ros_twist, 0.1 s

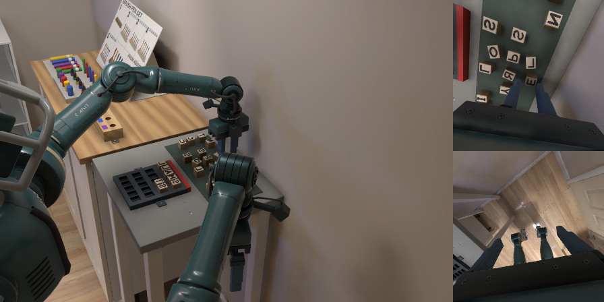R 478 -65 169, 0 0 -100, 0 -100 0, 110. L 554 458 54, 0 0 -100, 90 43 0, 31. Base. Camera 359 -667 837, 14 82 -56, 99 -14 3

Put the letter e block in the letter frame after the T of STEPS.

right_twist: {linear: {x: 0.000, y: 0.000, z: 0.000}, angular: {x: 0.00, y: 0.00, z: 0.00}}
right_gripper: {position: 0.110}
left_twist: {linear: {x: 0.007, y: 0.006, z: -0.021}, angular: {x: 0.00, y: 0.00, z: 0.00}}
left_gripper: {position: 0.031}
cmd_vel: {linear: {x: 0.000, y: 0.000}, angular: {z: 0.00}}
